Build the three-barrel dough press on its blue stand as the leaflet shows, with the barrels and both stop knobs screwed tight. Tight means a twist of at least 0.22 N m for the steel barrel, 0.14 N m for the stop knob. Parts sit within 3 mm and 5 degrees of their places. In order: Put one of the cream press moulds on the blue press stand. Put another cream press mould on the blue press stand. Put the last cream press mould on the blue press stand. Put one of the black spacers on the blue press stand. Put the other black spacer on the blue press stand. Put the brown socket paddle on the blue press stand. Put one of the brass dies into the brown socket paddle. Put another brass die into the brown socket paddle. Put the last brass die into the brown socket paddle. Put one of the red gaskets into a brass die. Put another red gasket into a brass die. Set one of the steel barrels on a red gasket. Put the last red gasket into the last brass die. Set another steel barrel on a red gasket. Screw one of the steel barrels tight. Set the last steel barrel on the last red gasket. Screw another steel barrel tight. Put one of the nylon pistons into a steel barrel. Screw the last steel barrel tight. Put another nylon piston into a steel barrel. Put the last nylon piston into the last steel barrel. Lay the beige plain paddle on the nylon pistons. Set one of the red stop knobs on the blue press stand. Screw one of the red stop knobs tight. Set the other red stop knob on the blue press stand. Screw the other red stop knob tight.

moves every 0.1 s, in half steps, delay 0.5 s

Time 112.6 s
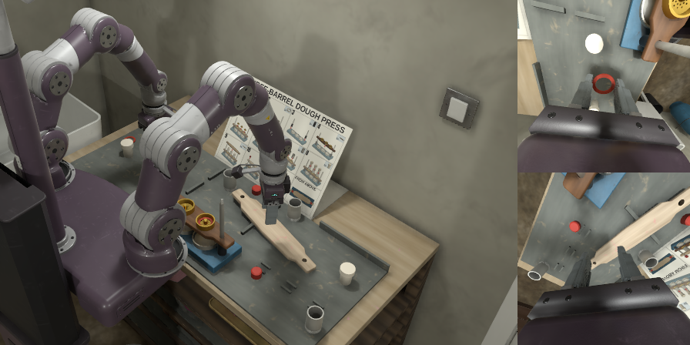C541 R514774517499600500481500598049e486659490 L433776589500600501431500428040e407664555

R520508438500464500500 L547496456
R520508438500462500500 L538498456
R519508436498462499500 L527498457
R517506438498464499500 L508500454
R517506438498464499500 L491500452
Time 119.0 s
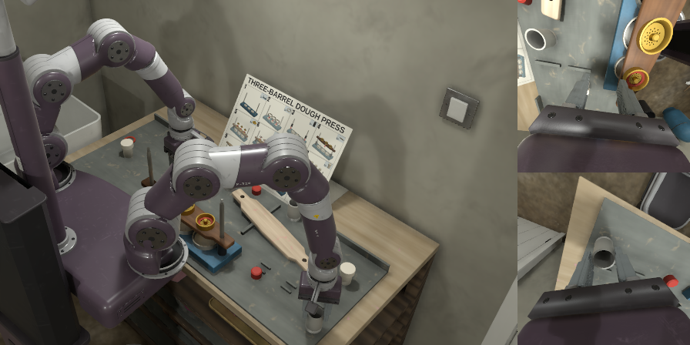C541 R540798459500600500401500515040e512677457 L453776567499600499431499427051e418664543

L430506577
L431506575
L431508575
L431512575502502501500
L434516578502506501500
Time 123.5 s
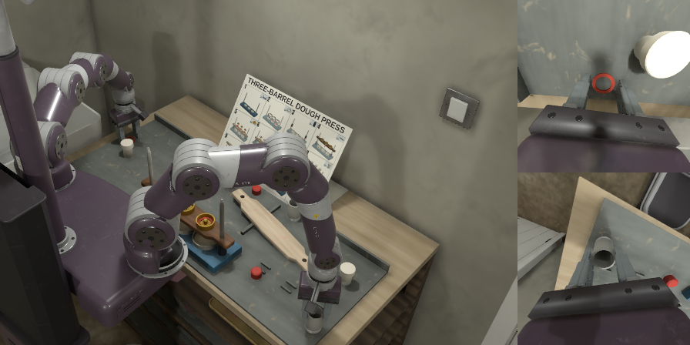C541 R540798459500600500401500515040e513677457 L396810643500600500425500434049e387710589

hold
L498490499
L498480499
L498464499
L500450497
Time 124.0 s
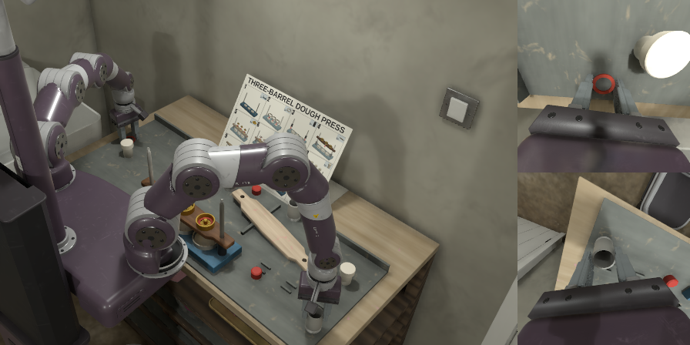C541 R540798459500600500401500515040e513677457 L396810643500600500425500434039e387710589

L502436494
L508430485
L519436469
L532450454
L542462441
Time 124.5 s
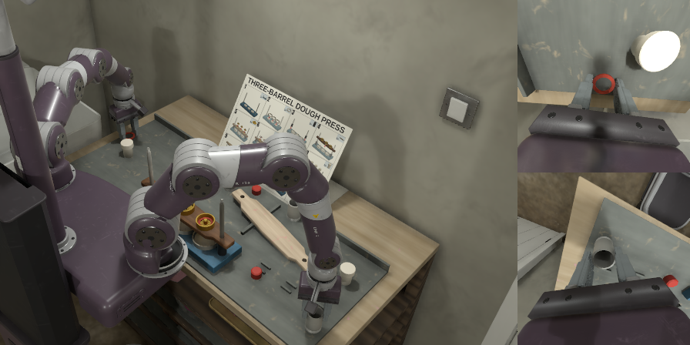C541 R540798459500600500401500515040e513677457 L396805643500600500425500434039e387706589

L548470430
L549474426
L549476426
L549476429
L551474430
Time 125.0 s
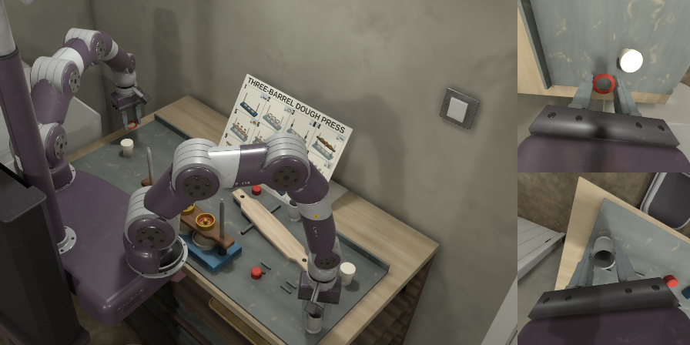C541 R540798459500600500401500515040e513677457 L403788634500600501425501434039e391686582

L552474429
L552476429
L552478429
L555482428498498499500
L556486430498496499500
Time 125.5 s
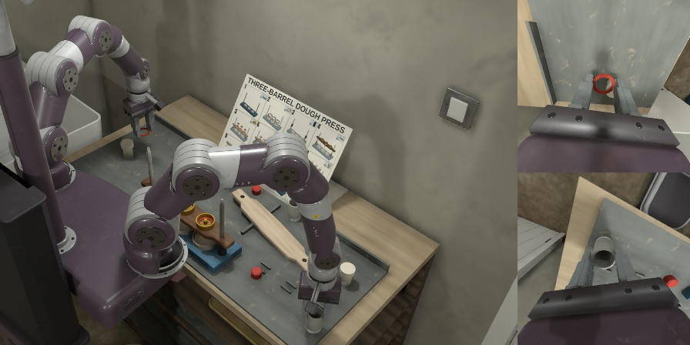C541 R540798459500600500401500515040e513677457 L416782617500600501425501434039e397676573

L558490431
L559494432497496500500
L559496432
L559496432498496499500
L561496434498494499500
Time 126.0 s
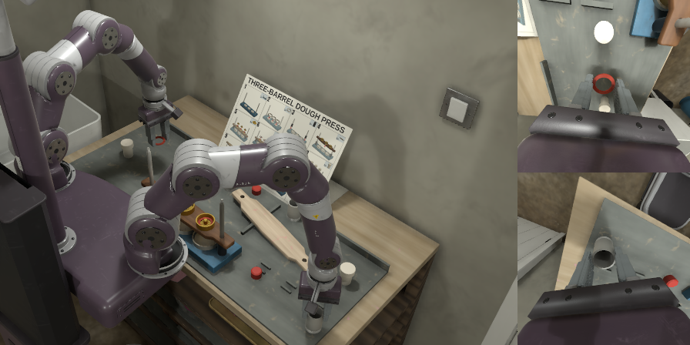C541 R540798459500600500401500515040e513677457 L431777598500600501426501433039e405667561

L561496434
L560498435498496499500
L551498433498496499500
L541498432498496499500
L523500432
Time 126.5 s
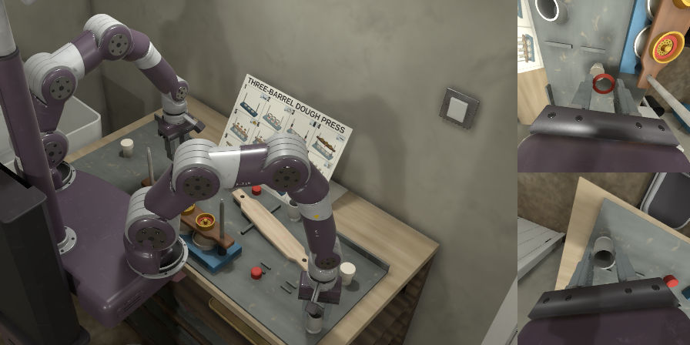C541 R540798458500600500401500515040e513677457 L447775580500600500428500430039e414665551

L504502435
L489504437
L481506440
L480506447
L480506453
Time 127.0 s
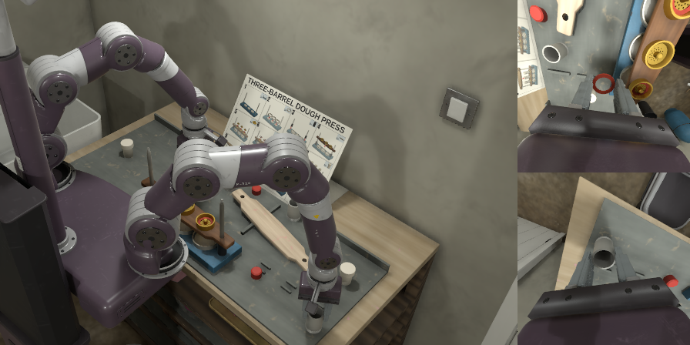C541 R540798458500600500401500515040e513677457 L462775561500600500431500428039e422664539

L480508459
L484508464
L487508470
L489510477
L490512484
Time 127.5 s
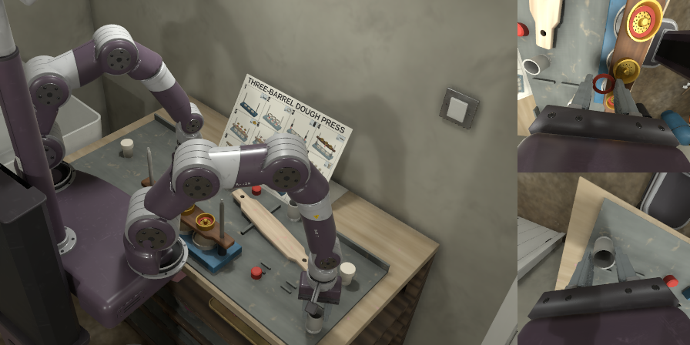C541 R540798458501600500401500515040e513677457 L459776547500600500431500428039e421662533

L494512489
L494508492
L495504496
L497502497
hold
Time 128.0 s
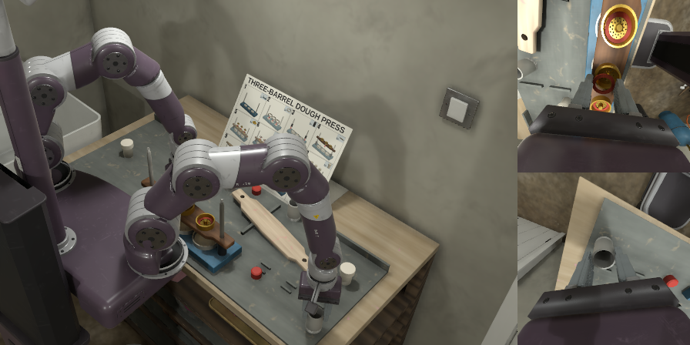C541 R540798458500600500401500515040e513677457 L455779538500600500431500428039e421662528

hold
hold
hold
L497500500
L497502500
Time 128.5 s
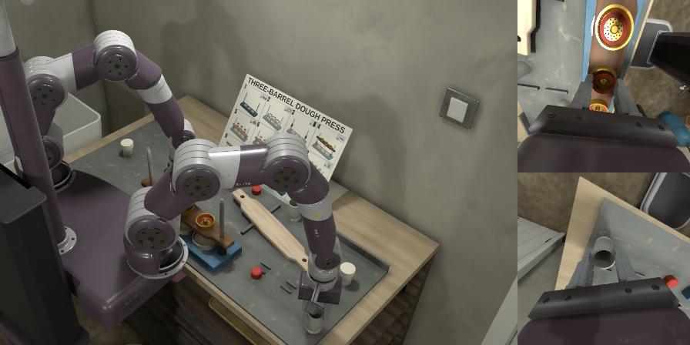C541 R540798458500600500401500515040e513677457 L455781537500600500431500428039e422663528

L497504500
L497504500
L497502500
L497500500500500500507
L497500500
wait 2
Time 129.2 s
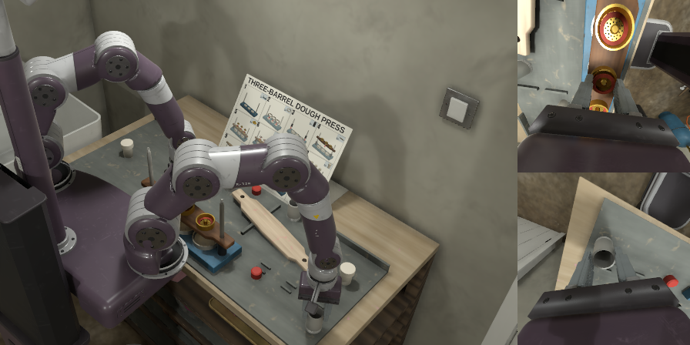C541 R540798458500600500401500515040e513677457 L455782537500600500431500428039e423664528

hold
hold
R497488500 L497490500
R497478500 L497482500
R496462502 L500474506
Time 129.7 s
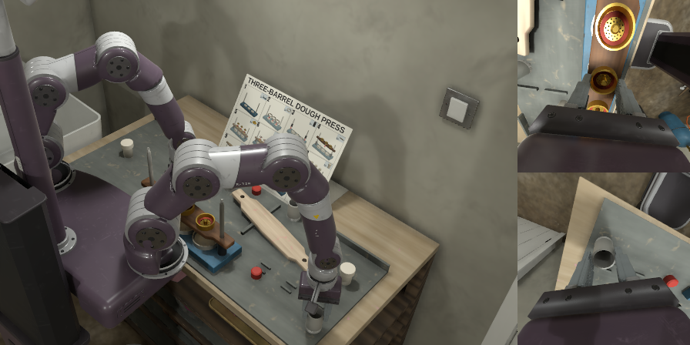C541 R540798458500600500401500515040e513677457 L455783537500600500431500428046e423664528

R493448505500496500500 L508470515501500498504
R489442512500490500500 L518474534
R483448522500484500500 L529482555
R477460538500474500500 L537488567
R471470551500466500500 L541490571500498500500
R467476553500464500500 L542492574500496500500
